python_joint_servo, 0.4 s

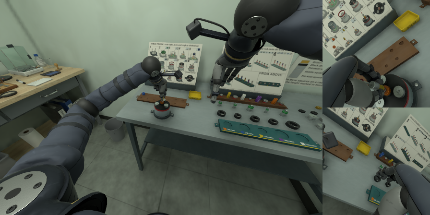R joints 118 18 -80 98 -97 96 -104, 495 7 269, 0 0 -100, 100 5 0, 96, tips 15 -12 123, 21 106 124, 4 106 125, -13 107 122, -28 104 102. L joints 74 46 -52 105 53 -98 53, 588 241 125, 0 0 -100, -99 -16 0, 5, tips 16 -37 124, 23 -57 125, 7 -57 126, -10 -41 57, -22 -41 51. Torso joints 608. Camera 129 36 451, 71 33 -62, 42 -91 0
right.servo_j([2.067, 0.318, -1.403, 1.706, -1.692, 1.683, -1.813])
right.gripper.move(0.096)
right.move_thumb(0.015, -0.012, 0.123)
right.move_index(0.021, 0.106, 0.124)
right.move_middle(0.004, 0.106, 0.125)
right.move_ring(-0.013, 0.107, 0.122)
right.move_little(-0.028, 0.104, 0.102)
left.servo_j([1.300, 0.797, -0.913, 1.829, 0.917, -1.711, 0.925])
left.gripper.move(0.005)
left.move_thumb(0.016, -0.037, 0.124)
left.move_index(0.023, -0.057, 0.125)
left.move_middle(0.007, -0.057, 0.126)
left.move_ring(-0.010, -0.041, 0.057)
left.move_little(-0.022, -0.041, 0.051)
torso.move(0.608)

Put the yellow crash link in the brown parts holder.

right.servo_j([2.066, 0.320, -1.403, 1.706, -1.692, 1.682, -1.814])
left.servo_j([1.338, 0.737, -0.924, 1.748, 0.902, -1.715, 0.899])
left.gripper.move(0.000)
left.move_thumb(0.017, -0.057, 0.116)
left.move_index(0.022, -0.049, 0.122)
left.move_middle(0.006, -0.046, 0.120)
left.move_ring(-0.010, -0.042, 0.056)
left.move_little(-0.021, -0.042, 0.051)
